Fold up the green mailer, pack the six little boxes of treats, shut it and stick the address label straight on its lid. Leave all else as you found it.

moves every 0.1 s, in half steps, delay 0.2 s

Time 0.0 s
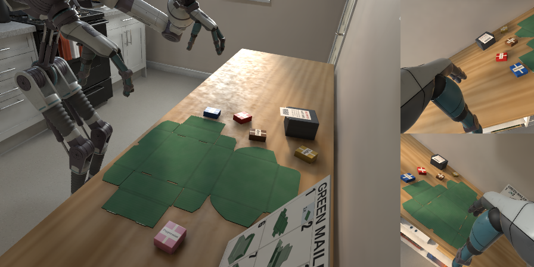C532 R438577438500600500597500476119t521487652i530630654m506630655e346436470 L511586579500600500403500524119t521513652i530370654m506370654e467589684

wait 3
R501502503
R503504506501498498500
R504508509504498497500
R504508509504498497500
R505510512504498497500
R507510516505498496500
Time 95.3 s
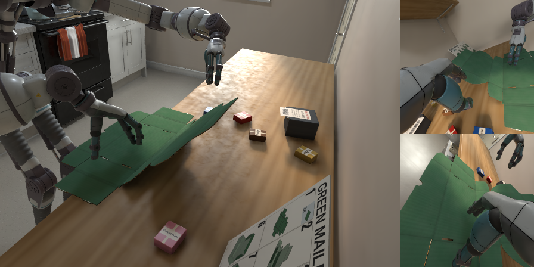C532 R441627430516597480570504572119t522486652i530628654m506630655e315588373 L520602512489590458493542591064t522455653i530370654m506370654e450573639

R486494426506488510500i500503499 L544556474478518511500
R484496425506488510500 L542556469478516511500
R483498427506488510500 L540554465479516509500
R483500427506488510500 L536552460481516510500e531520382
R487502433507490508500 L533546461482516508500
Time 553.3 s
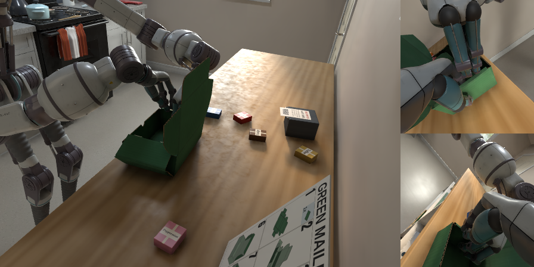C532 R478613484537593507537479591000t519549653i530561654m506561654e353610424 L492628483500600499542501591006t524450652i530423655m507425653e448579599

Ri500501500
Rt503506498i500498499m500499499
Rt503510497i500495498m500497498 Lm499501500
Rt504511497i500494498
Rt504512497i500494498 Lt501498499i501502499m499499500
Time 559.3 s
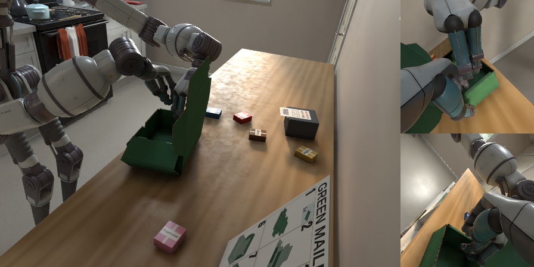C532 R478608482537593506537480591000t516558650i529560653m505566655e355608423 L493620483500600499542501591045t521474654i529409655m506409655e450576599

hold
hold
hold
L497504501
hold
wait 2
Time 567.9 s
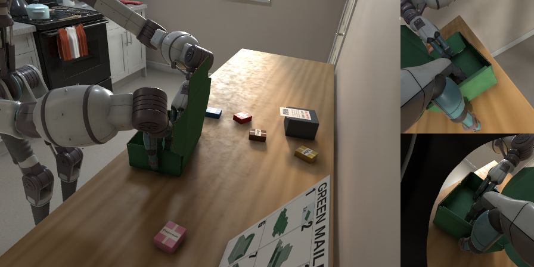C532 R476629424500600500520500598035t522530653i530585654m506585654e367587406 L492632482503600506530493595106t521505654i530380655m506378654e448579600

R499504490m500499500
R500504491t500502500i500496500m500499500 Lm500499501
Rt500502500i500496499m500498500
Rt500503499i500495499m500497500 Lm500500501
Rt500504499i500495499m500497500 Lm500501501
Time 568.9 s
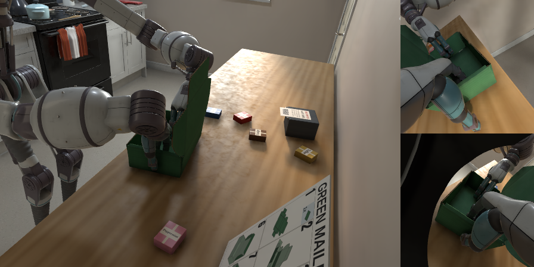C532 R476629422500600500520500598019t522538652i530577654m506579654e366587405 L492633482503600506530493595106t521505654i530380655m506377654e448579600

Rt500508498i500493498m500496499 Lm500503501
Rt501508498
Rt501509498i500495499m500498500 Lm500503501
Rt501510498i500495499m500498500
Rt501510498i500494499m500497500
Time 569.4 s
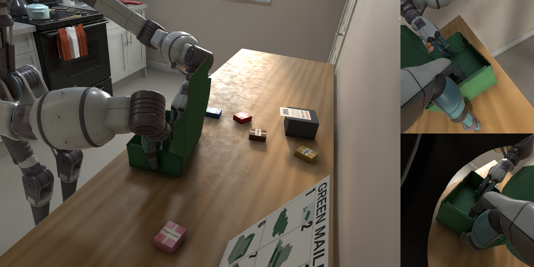C532 R476630422500600500520500598009t522543651i530571653m506574653e366587405 L491633482503600506530493595105t521505654i530380655m506379654e448579599

Rt501511497i499493498m500496499
Rt498502502i499491498m500491497
Rt498505503i500491499
Rm501488496 Lm500500501
Rt499509500i500489497m501488496
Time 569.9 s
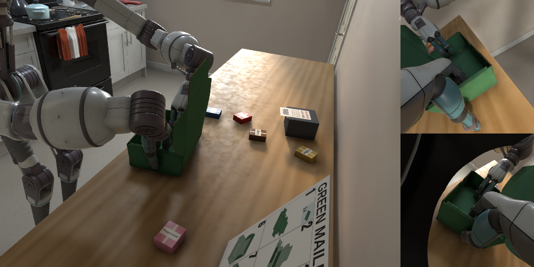C532 R476629422500600500520500598005t522543653i529569653m506568652e366587405 L491633482503600506530493595104t521505654i530380655m506380654e448579600

Rt500513497i499485494m501488495
Rt498510497i499484493m501486492
Rt496501498i499486494m501486491
Lm501501501
hold
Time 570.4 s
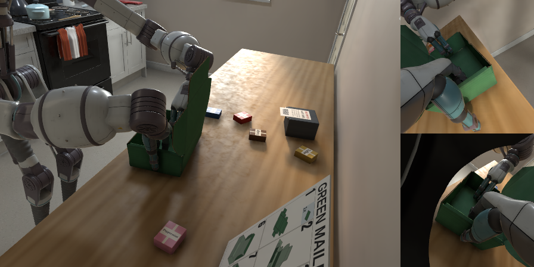C532 R476629423500600500520500598004t520538656i530563653m510562651e366587405 L491632482503600506530493595106t521505654i530380655m505378654e448579600

hold
Lm500505501
Lm500506501
Lm500507501
Rt500511498i500502500m500504502
Rt500504499i500501500m500501500 Lm500508501
Rt500499500i500499500m500499500
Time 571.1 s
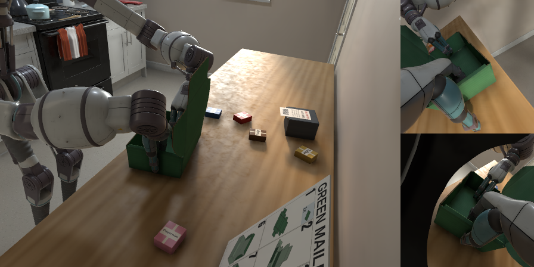C532 R476630423500600500520500598005t519534656i530560652m510559649e366587405 L491632481503600506530494595107t521505654i530380655m506376655e448579599

Ri500498499m500498499 Lm500508500
Rt500498500
Ri500499499
Rt500502499i500502500m500502500 Lm500506501
Rt500502500
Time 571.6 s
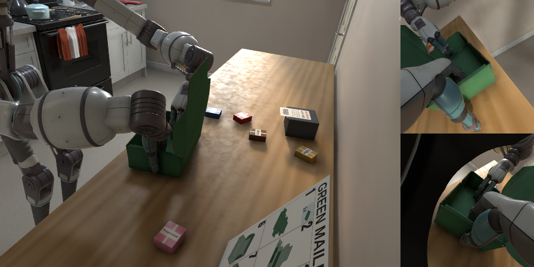C532 R476629422500600500520500598008t519533656i530562652m510561650e366587405 L491633482503600506531493595105t521505654i530380655m506380654e448579599

hold
Rt502512498i500507503m499503502 Lm500505501
Rt503516496i500503501m495507503
Rt503517495i500498499m496505502 Lm500504501
R501500503t501511497i500497499m497500500 Lm500502501
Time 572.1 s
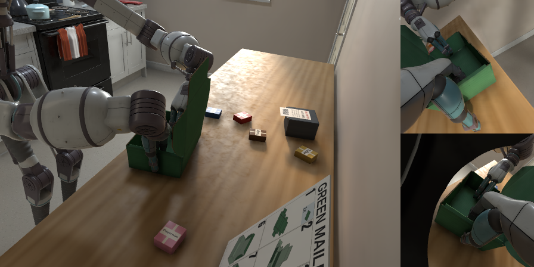C532 R476630422500600500520500598007t520540655i530569654m509568652e366587405 L491633481503600506531493595103t521505654i530380655m506382654e448579599

Ri500495498m499500500 Lm500499501
Rt501513497i499491497m500498500 Lm500498501
Rt501513496m500499500 Lm500497501
Rt501512497i499493498 Lm499496501
Rt500510497i500496499 L499496502503500499500t500499500i500502500m500503500
Rt500508498i500497499m500501500 L497468501497500496500t500497500i500504500m500505500
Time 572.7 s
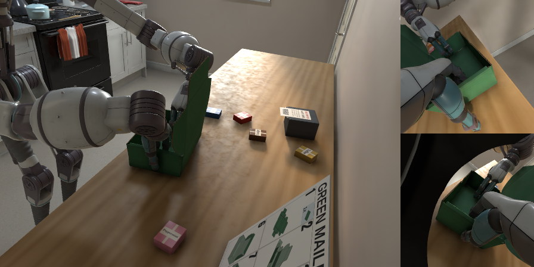C532 R476630422500600500520500598005t520543654i529569654m506569653e366587405 L492632482503600506530493595103t521505654i530380655m506384655e448579600

Rt500507498i500498499 L496440495494500494500i500504500m500504500
Rt500506498m500501500 L488428489492500493500t500497500i500504500m500505500
L478434479491500495500t500497500i500504500m500505500
Rt500506498i500494498 L469442469491500495500i500504500m500505500
Rt500509498i500493498m500499500 L465454460491500495500t500497500i500504500m500505500
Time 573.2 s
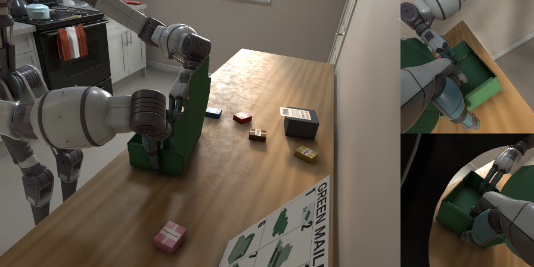C532 R476629422500600500520500598006t520544654i529570654m506570653e366587405 L489619479507600500530497595091t521500654i529386655m506391655e449577603

R500502500t501511497i500490497m500498500 L460466453489500494500i500504500m500505500
L457474449489500494500t500498500i500504500m500505500
Ri500494497 L454480447489500496500t500498500i500504500m500505500e499508481
Rt500508498i500495498 L455486445489500496500t500498500i500504500m500505500
Rt500507498i500496499m500501500 L456492444489500494500t500498500i500504500m500506500
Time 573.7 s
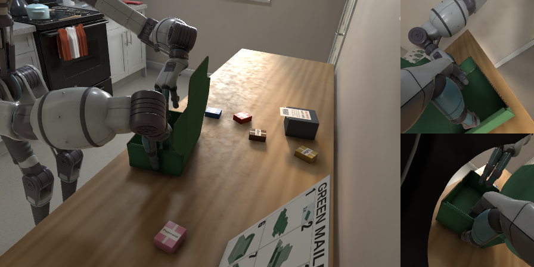C532 R476630422500600500520500598005t520544654i530569654m506570654e366587405 L479609466513599492530504595081t521497654i529392655m506399655e449578599

Ri500496499 L456498439489500494500t500498500i500504500m500506500
L459500438489500494500t500498500i501505500m500506500
Rt501506499i500496499 L461502438489500494500t500498500i501504500m500506500
L464504437489500494500t500498500i500505500m500506500
L465506435489500494500t500497500i500505500m500506500
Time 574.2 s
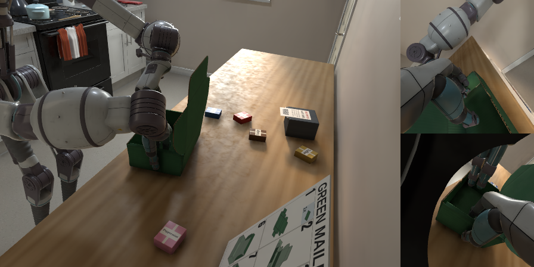C532 R476630422500600500520500598006t520544654i530570655m506571654e366587405 L468608450518597483530511595069t521494654i530399655m506408655e447583590

Rt500505498i499497498 L472508434489500494500i500505500m500506500
Rt500504498i499498499 L481512435488500493500t500496500i500505500m500506500
Rm500501500 L494518433488500493500i500505500m500506500
Rt501505498i500495498 L500520445492500493500t500496500i500506500m500506500
Rt501508498i500492497m500498499 L504518472t500495500i500506500m500506500
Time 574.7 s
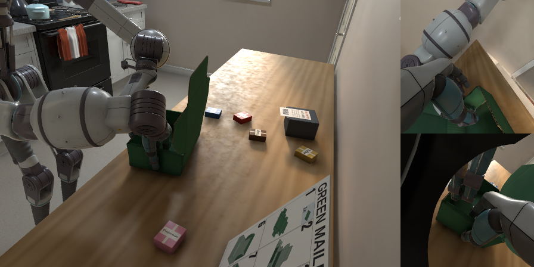C532 R476630422500600500520500598007t520544653i529570654m506571654e366587405 L462610431522594473531519593056t521489654i530407655m506418655e443588578

Rt501513497i500488496m501496499 L501516494t500494500i500506500m500506500
Rt502519494i500485494m501495498 L501516503t500494500i500506500m500506500
L499516502t500493500i500506500m500506500
Rt501515495i499490496 L500514500t500492500i500506500m500506500
Rt501513496i499492497m500497499 L500512500t500492500i500506500m500506500
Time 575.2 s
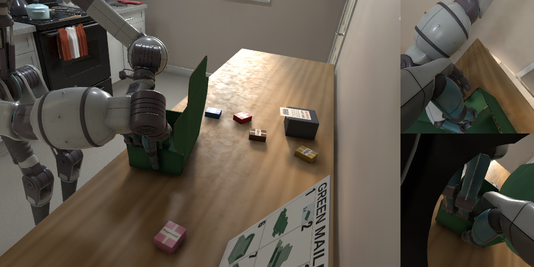C532 R476630422500600500520500598004t520545653i531569654m506570653e366587405 L462615428524593472531520593038t521481654i530417655m506428655e442590575

Rt501512497 Lt500492499i500506500m500501499
Rt501511497m500497499 Lt500492500i500506500
Rt501510498i499493498 Lt500493500i500506500
Rt501509498i499494498m500498499 Lt500494500i500501500
Rt501507498i500494498 Lt500493500i500501499
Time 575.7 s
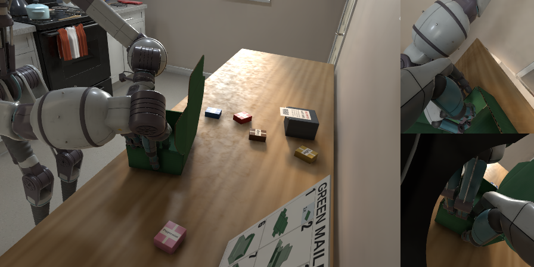C532 R476630422500600500520500598005t520545654i530569654m506570654e366587405 L462615428524593472531520593022t522468654i530424656m506429655e441591575

Rt501506498i500496498m500499499 Lt500493500
Rt501505499i500497499 Lt500494500i500501499
Rt501504499i500498499m499500500 Lt500494500
Rt501506498i500494498m500498499 Lt500494500
Lt500494500
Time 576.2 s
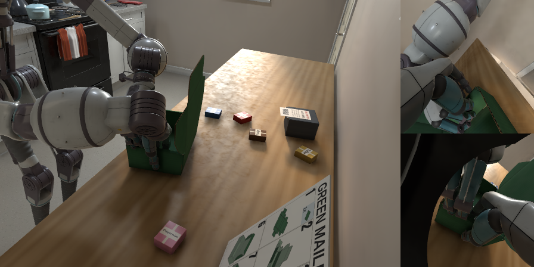C532 R476630422500600500520500598006t520544654i530570654m506572654e366587405 L462616428524593472531520593011t522458654i530423655m506429654e441591575

Ri499493498 Lt500494500i500501500
Rt501508498i499492497m500497499 Lt500494500
Rt501511497i499490496m500496498 Lt500498499i500502500
Ri500490496 L502502501t500496498i500505499m500502500
Rt502510497 L502492501m500502499
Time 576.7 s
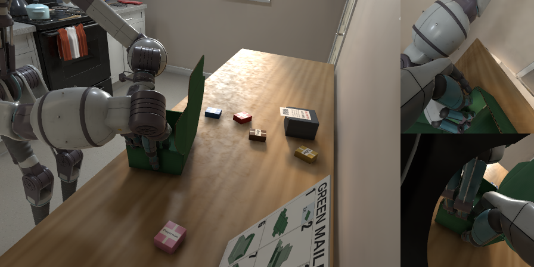C532 R476630422500600500520500598005t520544653i529569654m506571653e366587405 L462616428524593472531520593004t522450653i530423655m506429654e441591575

Ri500491497 L502482501
L502476501t500498499m500501499
L499478502t500498499i500502499m500501500
L499488502t499506502i500499501m500498501
L500496500t499503502i500502501m500502501
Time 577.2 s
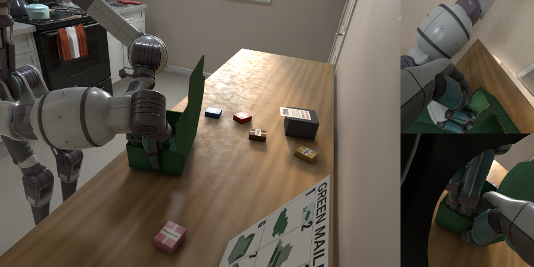C532 R476630422500600500520500598005t520544653i530569654m506570653e366587405 L462611428524593472531520593000t522446651i530428654m506431653e443589575

Lt499501502i500503501m500504501
Lt500498500i500506500
Li500506500m500503500
Lt501491498i500506498m500503499
Lt502481493i499512495m500506497
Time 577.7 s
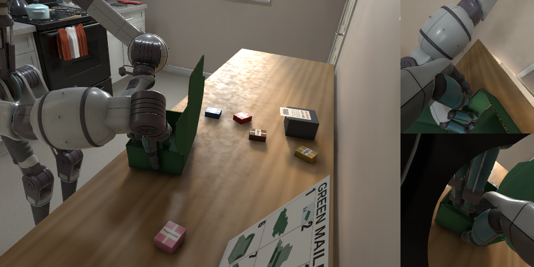C532 R476630422500600500520500598005t520544653i530569654m506570653e366587405 L462611428524593472531520593000t521449653i530433655m506435655e443589575

Lt503477491i499514494m500507496
Lt503476489i499516493m500508496
Lt504476489i499517492m501507496
Lt504477490i499516493
Lt504476489i500518492m501507496
L500498500t505473487i501520491m501508496
hold
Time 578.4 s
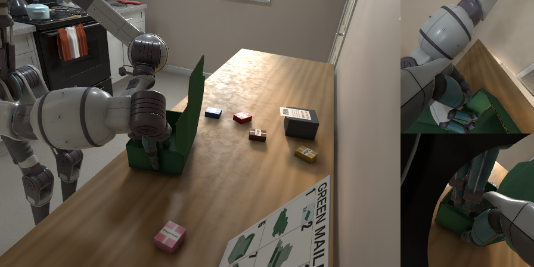C532 R476630422500600500520500598005t520544653i530569654m506570653e366587405 L462611428524593472531520593000t520444652i528433654m506438653e443589575

hold
Lt504472486m500509495
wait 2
Lt504475488
Li494516492m501508496
Lt504476488
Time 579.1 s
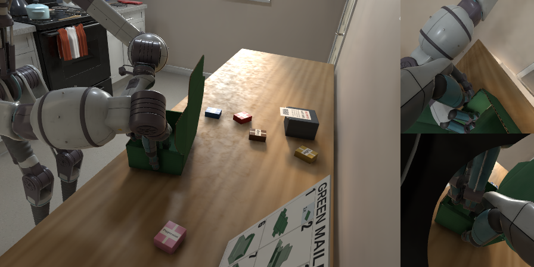C532 R476630422500600500520500598005t520544653i530569654m506570653e366587405 L462610428524593472531520593000t521442651i535436654m506438653e443589575

Li495517492
Lt505474487i497520491m500509495
hold
L501502498500496500500t507474487
L503506495499492502500t507477490i504519492m502508496
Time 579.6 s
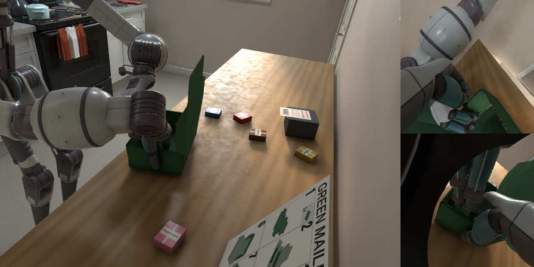C532 R476630422500600500520500598005t520544653i530568654m506570653e366587405 L462610428524593472531520593000t517442651i525432654m505437653e443589575

L504510493499490502500
L504510493500490500500
L503508495t506479490m501507496
L501510498499498497500i500518492
L500512500m501508496
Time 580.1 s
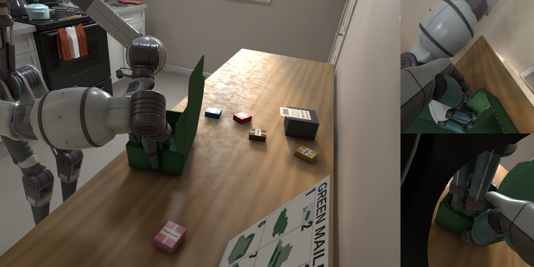C532 R476630422500600500520500598005t520544653i530569654m506570653e366587405 L463613426525593474524520595000t519442651i529433655m506437654e441591573

L500512500t506476489i500520491
L501510498t506475488i500521491m501509496
L500512500t505477490i500519492m501508496
Lt504481492i498515493m500506496
L498512504502500501500t503486494i497512495m500505497
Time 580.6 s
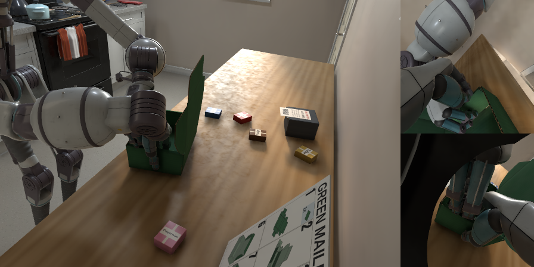C532 R476630422500600500520500598005t520544653i530569654m506570653e366587405 L464614426527593473524521595000t521441651i533434654m506437654e440592574

Lt503490496i498509496m500503498
L500510500t503495498i499507497m501502499
Lt502500500i499504499m501501500
Lm500501500
hold
Lt502498500
L500514500
L499516502
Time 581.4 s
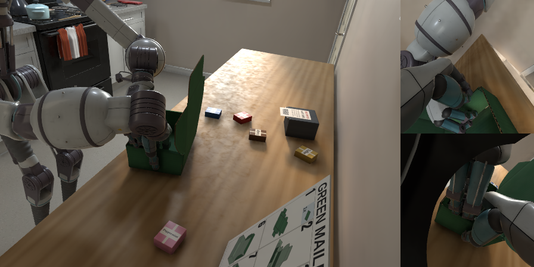C532 R476630422500600500520500598005t520544653i530568654m506570653e366587405 L463615426526593473524521595000t520443652i530433655m505437654e440592574

L499518502
hold
L500518500
hold
hold
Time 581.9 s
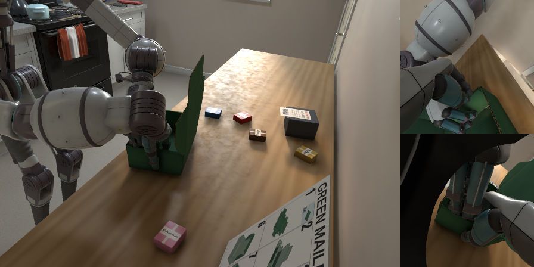C532 R476630422500600500520500598005t520544653i530568654m506570653e366587405 L463615426526593473524521595000t520443652i530433655m505437654e440592574

Rt501507498i500494498
Rt500502500i500499500m500499500
Rt500499500i500501500m500501500
hold
Ri500501500m500502500
Rt500499500i500501500
Rt500497500i500504500m500504500
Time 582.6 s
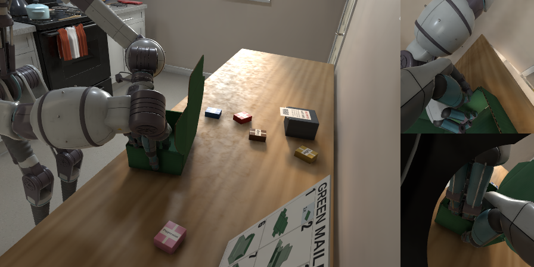C532 R476630423500600500520500598009t519542654i530570654m506571653e366587405 L463615426526593473524521595000t520443652i530433655m505437654e440592574

Rt501496500m500502500
Rt501498500i500503500
Ri500502500m500501501
Rt501501499
Rm500501501
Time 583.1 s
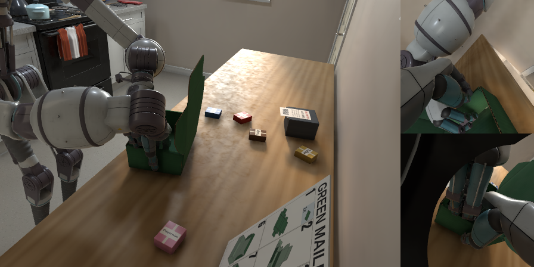C532 R476629422500600500520500598015t521539653i530575654m506575654e366587405 L463615426526593473524521595000t520443652i530433655m505437654e440592574

Ri500501500m500501500
Rm500501500
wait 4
R502502496
hold
hold
hold
Rt501503500i500497500m500497500
Rt501504500
Rt501500500i499500500m500501500
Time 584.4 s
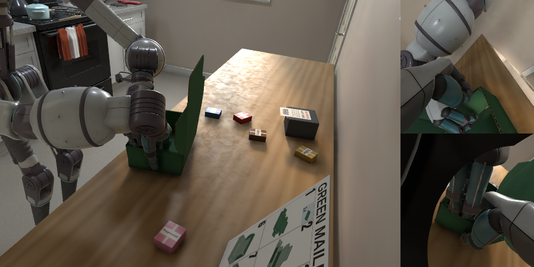C532 R476629422500600500520500598015t521540653i530575654m506575654e366587405 L463615426526593473524521595000t520443652i530433655m505437654e440592574

Rt500503499i500498499m500499499
Rt500506499i500496499m500498500
Rm500497500
hold
Rt500505499i500498500
Rm500498500
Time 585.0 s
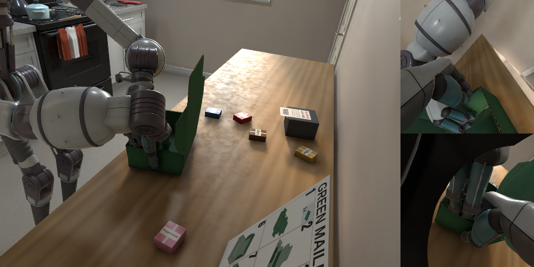C532 R476629422500600500520500598007t522544653i530571654m506572654e366587405 L463615426526593473524521595000t520443652i530433655m505437654e440592574

Ri500497499
hold
Rt500504499i500498499
Rt500503499i500499500
Rt500502499
Rt500502500i500500501m500500499
Rt500502500
Rt500502500
Rt500501499i500500499m500500501
Rt500501500
L500512500
Ri500499500 L502506501
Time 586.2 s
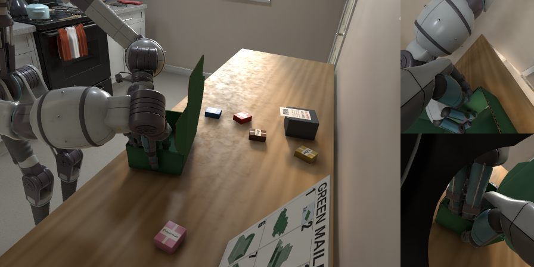C532 R476629422500600500520500598008t521543653i530571654m506572655e366587405 L463615426526593473524521595000t520443652i530433655m505437654e440592574

L502498501
L500492500
L500492504
L501496510t502501500i499503499
Ri499500500 L501504510i499504499
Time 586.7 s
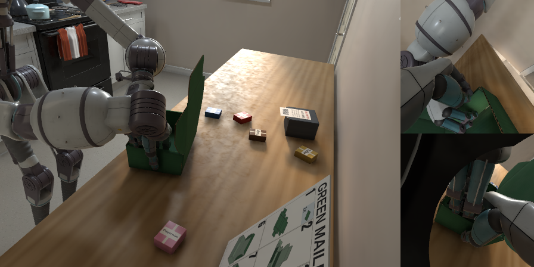C532 R476629422500600500520500598008t521543654i530572654m506573655e366587405 L463613427526593474524520595000t520443652i530432655m505437654e441591574

Rt500501499 L500510504t502499499i499504498
L500512500i500505498
Ri501500500 L500516500t502497499i500504498
L500520500t502497500
L499524502
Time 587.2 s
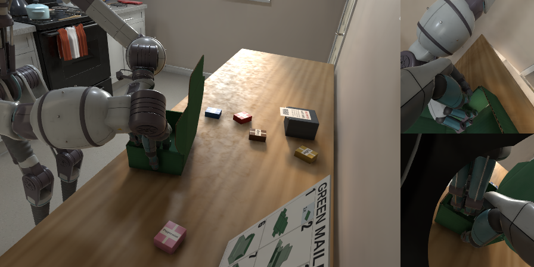C532 R476629422501600500520500598009t521543653i529572655m506573655e366587405 L464613428526593473524521595000t520444651i530432655m505437654e441591575

Rt501503500i500499500m500499499 L501526503
Rt500503500 L502524501t502498499i500505499
hold
Rt500502500 Lt502497499
Li500505498m501501499
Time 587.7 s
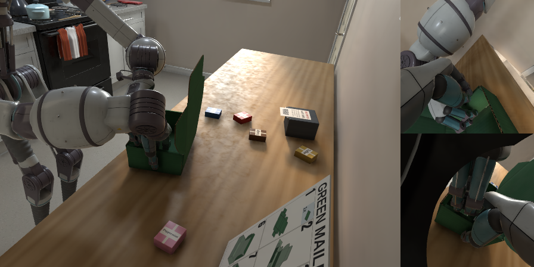C532 R476629422500600500520500598008t521543653i530572655m506572654e366587405 L463614428526592472524522595000t520444652i530433655m505437654e440592575

Rt501501500 Lt502496499i499506498m501502499
Lt502495498
Lt503493497i499507497
Rt500501499
Lt503490497i500509497m500504498
Rt501506498i500497499m500499500 Lt503489497i500510497
Rt501511497i500494498m500497499 Lt503488496i500511496
Rt502516495i500491497m500495498 Lt503491496i500509496m500503498
Lt503492497i500508497
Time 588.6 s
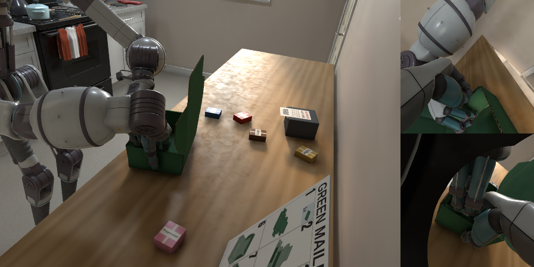C532 R476630422500600500520500598006t521544653i530570654m506571654e366587405 L463614428526593472524522595000t520443652i530433655m506437654e440592575

Rm501495498 Lt503488495i499511496m501504498
Ri499492497 Lt504485494i499513495m501505497
Lt504484494
Lt504484493i499514494m501506497
Lt504483493
Lt504482492i499515494
Lt504481492i500516494
Lt504480491m500507496
Lt505480491i499517493
Li499516493
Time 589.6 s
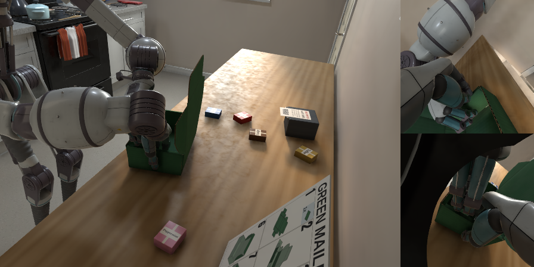C532 R476630422500600500520500598005t521545653i530570654m506571654e366587405 L463614428526593472524522595000t520442651i530433654m506437654e440592575

L502524501t505480491i499517493
Lt505479490m501507496
Lt505478490i499518492m501508496
Lt505477489i499519492
Lt505476489
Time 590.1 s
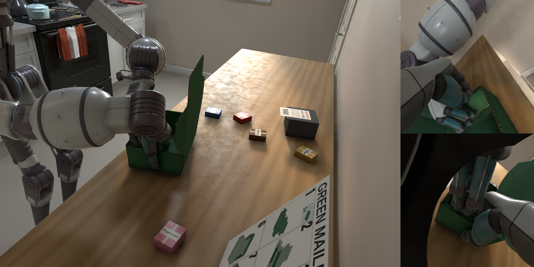C532 R476630422500600500520500598005t521545653i530570654m506571654e366587405 L463614428526592472524522595000t520442651i530433654m505437654e440592575

hold
Lt505477490i498518492
Lt504480491i498516493m501507496
Lt504482492i498515494m501506497
hold
hold
Lt504482492
hold
hold
hold
hold
hold
Rt501515495m500496499
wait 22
Rt501512497i500494498m500497499
Rt500505499i500498500m500499500
Rt500499500i500501500m500501500
hold
Ri500501499
Rt500500499i500501500m500501500
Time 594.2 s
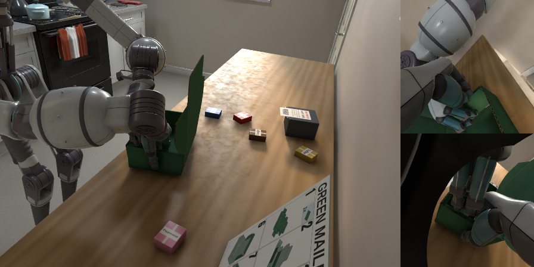C532 R476629422501600500520500598008t521543653i530571654m506572655e366587405 L463614428526592472524522595000t520442651i530433655m506437654e440592575

Rt500498500i500503500m500503500
Rt500495500i500505501m500506500
Rt500494500i500505500
Rt500497500i500504500
hold
hold
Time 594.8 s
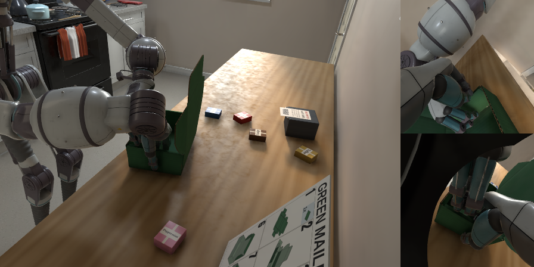C532 R476629422500600500520500598020t521537653i530577654m506578655e366587405 L463614428526592472524522595000t520442651i530433655m506437654e440592575

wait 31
L500520500
L500516500
L500512500
L500508500t504483493
L500504500i499515494
L500500500
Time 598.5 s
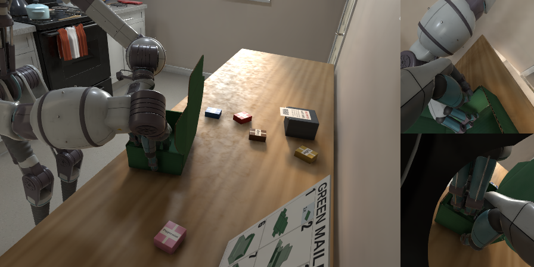C532 R476629422500600500520500598020t521538653i530578654m506578655e366587405 L463614428526593473524521595000t520442651i531433655m506437654e441592575

L499490502t504484493i498514494m501506497
L499482506
L500476509
L501478507t504482492i499515493
L503488504t504481491i499516493m500507496
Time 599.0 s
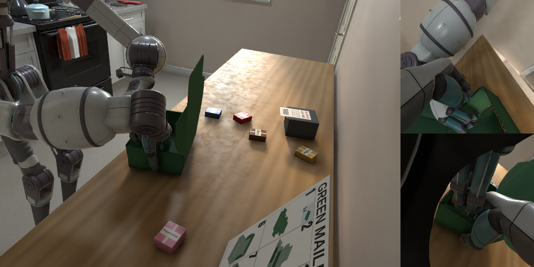C532 R476629422501600500520500598020t521538653i530578654m506578655e366587405 L463610429526593474524520595000t520442651i530433655m506437654e442590576

Lt504480491i499517493
Lt505478490i498518492m501508496
Lt505479490
Lt505480491i498517493
Lt505479490i500518492
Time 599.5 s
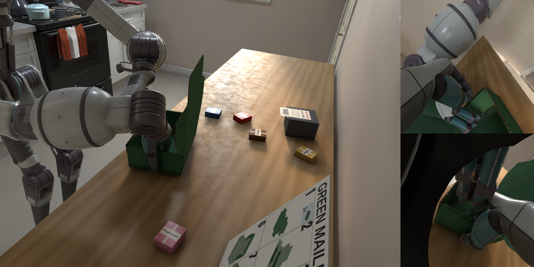C532 R476629422500600500520500598020t521538653i530578654m506578655e366587405 L464608429526593474524520595000t520442651i530433655m506437654e443589576

Li500518492
L499504502t505480491
Lt505478490i497518492
hold
hold
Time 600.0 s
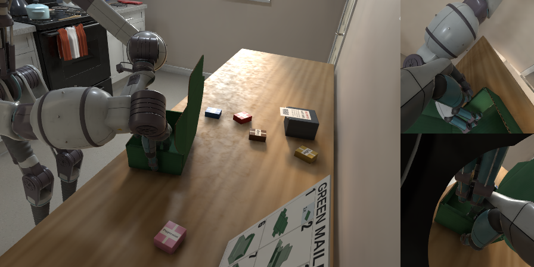C532 R476629422500600500520500598020t521538653i530578654m506578655e366587405 L464608429526593474524520595000t520441651i530433654m506437654e442590576

Lt505479490i500518492
Lt505480491
hold
Lt505479490
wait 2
Lt505478490i499519492
hold
Lt505479490i499518492
Lt505481491i499517492m501507496
Lt505480491i499518492
Lt505477489i499519491m501509495
Lt506475488i500521491
Li501522490
Li499521491
Lt503481491i493513494m500508496
